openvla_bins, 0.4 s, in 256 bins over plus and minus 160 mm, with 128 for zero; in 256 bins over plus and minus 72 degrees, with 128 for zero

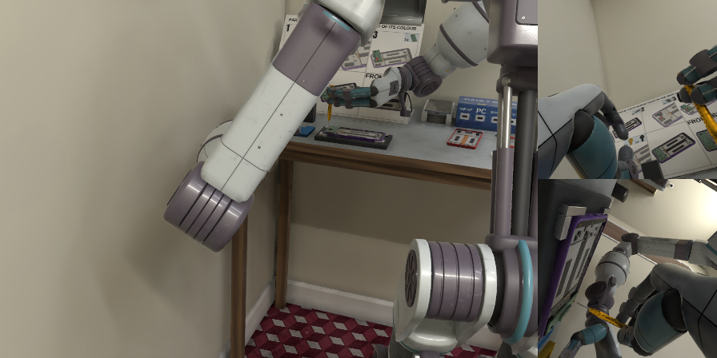R 163 -210 1414, -99 -1 15, -15 34 -93, 1, tips 22 45 153, 34 66 154, 10 67 154. L 72 -219 1518, 43 4 90, 1 100 -6, 3, tips 24 -41 133, 27 -75 135, 9 -54 93. Base. Camera 1254, 3 -93 -37

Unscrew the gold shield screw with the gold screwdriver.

127 129 127 127 150 136 0 128 128 128 128 128 128 128 128 128 128 128 128 128 128 128 7 128 128 128 128 128 128 128 128 128 128 128 128
